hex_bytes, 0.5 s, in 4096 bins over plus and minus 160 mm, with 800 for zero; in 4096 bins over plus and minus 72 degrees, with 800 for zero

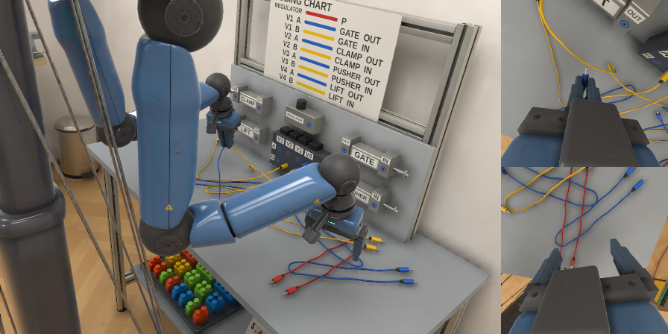R 226 573 734, 17 94 30, 86 0 -50, 94. L -30 598 1259, 16 94 30, 88 1 -48, 12. Base. Camera 702, 4 48 88, 100 -8 0

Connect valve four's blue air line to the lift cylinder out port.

800800800800800800000ADD924932742802A02FFB800800800
